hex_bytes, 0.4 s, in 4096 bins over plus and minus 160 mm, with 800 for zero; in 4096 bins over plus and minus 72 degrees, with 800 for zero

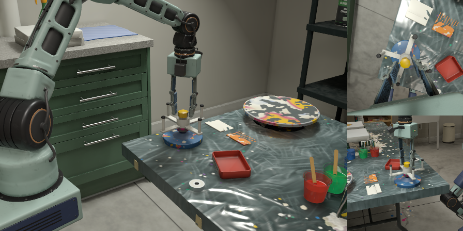R 35 477 1136, 0 100 1, 95 1 -32, 46. Camera 592, 0 40 91, 100 -1 0

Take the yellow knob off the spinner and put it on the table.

8008008007FC7F4809F36
